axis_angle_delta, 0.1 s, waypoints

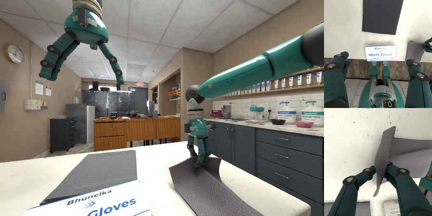R 511 -276 920, -5 0 -100, -100 -1 5, 0, tips 0 -10 146, 12 5 147, -12 10 148. L 504 53 1184, 0 0 -100, 0 -100 0, 126, tips 0 75 145, 12 -74 147, -12 -74 147. Head -20 0. Camera 193 -30 1105, 94 -33 0, -33 -94 0

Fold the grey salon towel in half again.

right position: -0.1 -0.1 -0.1; rotation: -0.16 -0.99 -0.06 0.2; gripper: 0.0; thumb: 0.0 1.6 -0.7; index: 0.0 -1.2 -0.6; middle: 0.0 -1.3 -0.6
left position: 0.0 -0.1 0.0; rotation: -0.69 0.73 0.03 0.3
